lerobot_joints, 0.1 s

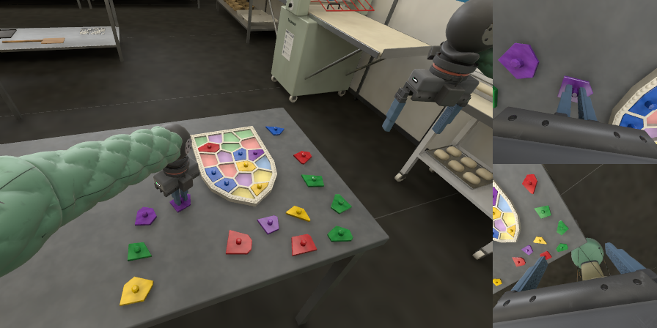R joints 101 18 -65 101 -73 115 -92, 638 69 307, 0 0 -100, 0 -100 0, 110. L joints -16 122 -2 108 115 -63 64, 639 613 20, 0 1 -100, 73 -68 -1, 13. Torso joints 531. Base. Camera 177 482 615, 72 -7 -69, -3 -100 8
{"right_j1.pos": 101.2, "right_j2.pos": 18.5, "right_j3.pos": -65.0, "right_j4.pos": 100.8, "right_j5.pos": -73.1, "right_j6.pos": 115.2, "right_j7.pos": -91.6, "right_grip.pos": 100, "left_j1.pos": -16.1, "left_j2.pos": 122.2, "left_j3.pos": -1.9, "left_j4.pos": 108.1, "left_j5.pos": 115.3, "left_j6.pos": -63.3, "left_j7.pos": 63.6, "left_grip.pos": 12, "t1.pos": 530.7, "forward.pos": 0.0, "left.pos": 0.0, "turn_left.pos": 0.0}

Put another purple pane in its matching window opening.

{"right_j1.pos": 101.1, "right_j2.pos": 18.6, "right_j3.pos": -65.0, "right_j4.pos": 101.0, "right_j5.pos": -73.1, "right_j6.pos": 115.1, "right_j7.pos": -91.5, "right_grip.pos": 100, "left_j1.pos": -15.3, "left_j2.pos": 123.1, "left_j3.pos": -1.6, "left_j4.pos": 107.7, "left_j5.pos": 116.8, "left_j6.pos": -64.3, "left_j7.pos": 64.0, "left_grip.pos": 7, "t1.pos": 532.0, "forward.pos": 0.0, "left.pos": 0.0, "turn_left.pos": 0.0}
